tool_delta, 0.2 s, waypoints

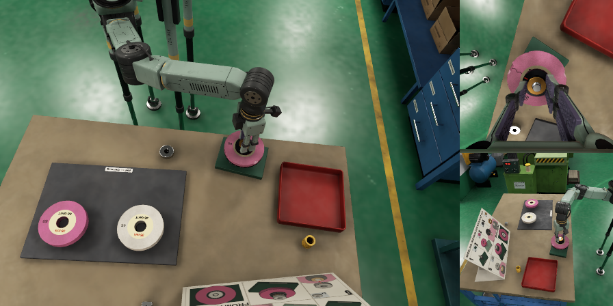R 106 834 513, 0 100 0, 29 0 -96, 34. Camera 951, 6 87 49, 100 -7 0

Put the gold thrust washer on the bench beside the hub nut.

R500500498500500500467
